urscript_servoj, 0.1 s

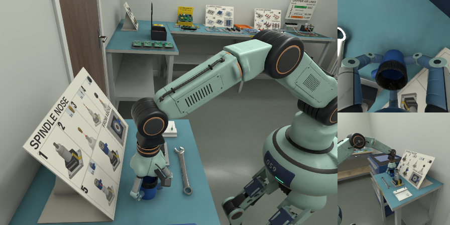R joints 0 44 66 1 60 17, 613 -3 26, 1 1 -100, 95 -31 0, 47, tips 0 -34 138, 27 16 134, -26 14 133. Torso joints 254. Camera 735 379 553, -34 -77 -54, -93 37 7
servoj([0.0079, 0.7712, 1.1550, 0.0088, 1.0540, 0.3050])
rq_move(171)
set_thumb([0.000, -0.034, 0.138])
set_index([0.027, 0.016, 0.134])
set_middle([-0.026, 0.014, 0.133])
set_torso([0.254])

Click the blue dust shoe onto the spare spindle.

rq_move(198)
set_thumb([0.000, -0.014, 0.130])
set_index([0.005, 0.003, 0.120])
set_middle([-0.005, 0.003, 0.120])
